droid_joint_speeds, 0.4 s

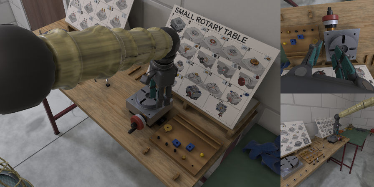R joints 147 56 10 95 -60 -63 37, 697 -595 997, -1 1 -100, 44 90 0, 40. Torso joints 654. Base. Camera 181 -946 1650, 53 45 -71, 65 -76 0

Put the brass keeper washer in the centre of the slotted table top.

[-0.01, 0.18, 0.00, -0.09, -0.13, -0.05, -0.76, 0.64, 0.000, 0.000, 0.000, 0.000]
